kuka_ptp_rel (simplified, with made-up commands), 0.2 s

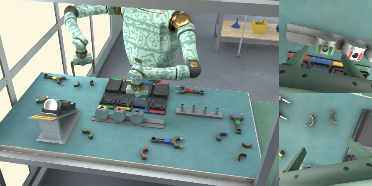R joints 89 43 -102 106 109 -91 38, 439 -197 130, -1 0 -100, -80 60 1, 110. L joints 59 45 -64 98 104 -114 113, 468 251 108, 0 -1 -100, 49 -87 0, 88. Torso joints 400. Base. Camera 1541 1127 1152, -64 -51 -57, -63 78 1

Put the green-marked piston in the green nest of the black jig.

L: PTP_REL {A1 -0.17, A2 -0.10, A3 0.19, A4 -0.76, A5 -0.34, A6 0.32, A7 -0.87}
